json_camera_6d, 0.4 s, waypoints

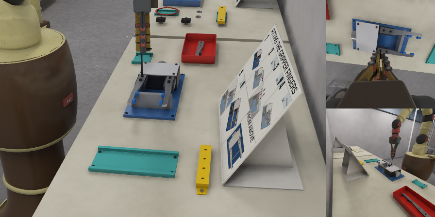R -63 -195 1369, 0 87 49, 5 49 -87, 4. Base. Camera 691, -1 -86 -50
{"arm": {"position": [-0.063, -0.195, 1.369], "rotation": [0.999, -0.026, 0.047, 0.054, 0.491, -0.869], "gripper": 0.004}, "base": [0.000, 0.000, 0.000]}

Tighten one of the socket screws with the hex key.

{"arm": {"position": [-0.062, -0.192, 1.370], "rotation": [0.992, 0.059, -0.108, -0.123, 0.487, -0.865], "gripper": 0.000}, "base": [0.000, 0.000, 0.000]}
